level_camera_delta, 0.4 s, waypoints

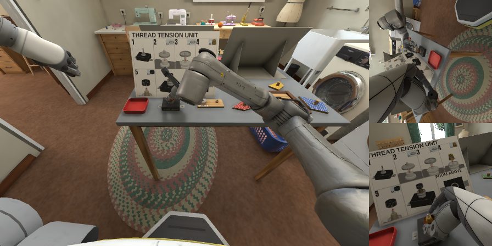R -61 315 475, -62 71 35, 49 0 87, 17, tips 15 27 134, 17 74 135, 7 47 81, -11 43 72. L -423 198 454, -25 71 66, -95 -32 -3, 12, tips 15 -30 134, 16 -69 135, 7 -49 69, -11 -46 61. Base. Head 5 46. Camera 1180, 0 72 69, 100 0 0

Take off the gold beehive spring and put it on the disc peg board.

R500500499500500500492t500506500i500494500m500500500r500500500 L500500500498500499488t498492498i501508498m500500500r500500500 B500500500
